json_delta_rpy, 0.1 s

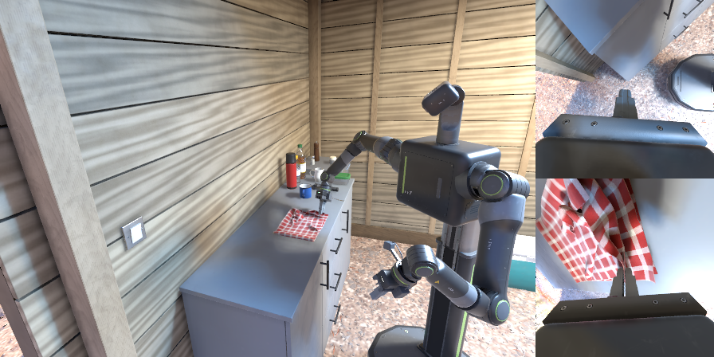R 218 -607 38, 41 32 -85, -79 -34 -51, 3. L 497 175 160, 25 -49 -83, -96 1 -29, 0. Camera 1047 769 830, -33 -88 -34, -93 37 -6

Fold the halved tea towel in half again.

{"right": {"position": {"x": -4.9, "y": -3.0, "z": -0.8}, "rotation": {"roll": 0.3, "pitch": -2.6, "yaw": 3.5}, "grip": 0.00}}
